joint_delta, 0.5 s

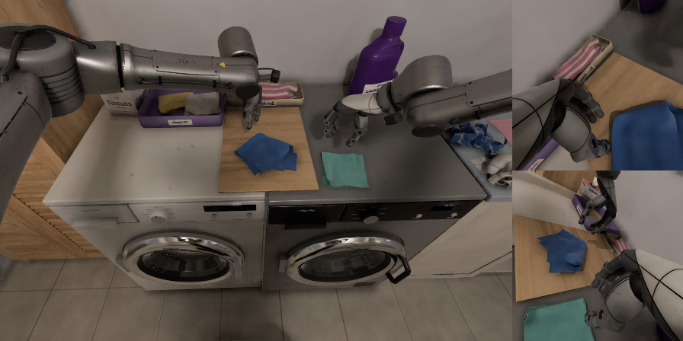R joints 105 70 -129 116 62 -9 42, 640 -227 108, 3 4 -100, 70 72 5, 39, tips 14 23 134, 25 79 135, 7 78 135, -11 79 132. L joints 88 34 -88 87 71 -64 66, 729 12 95, -22 4 -97, -96 19 22, 37, tips 14 -24 134, 25 -78 135, 6 -78 135, -12 -78 131. Torso joints 706. Base. Head 0 49. Camera 135 -1 552, 66 0 -76, 0 -100 0

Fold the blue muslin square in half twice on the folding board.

R502500498500503501499500t500499500i500500500r500501500 L467634499709410581454502t500500500i500499500m500499500r500499500 T499 B500500500
